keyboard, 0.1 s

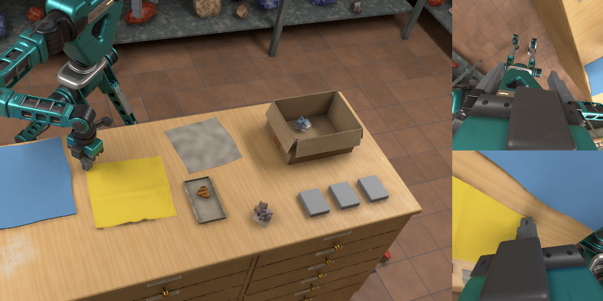R -248 1305 1043, 0 100 1, -88 0 47, 2. L -121 1002 1471, 0 100 0, -42 0 -91, 94. Camera 1319, 10 74 66, 99 -14 0

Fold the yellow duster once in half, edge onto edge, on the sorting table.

R> d1 z3
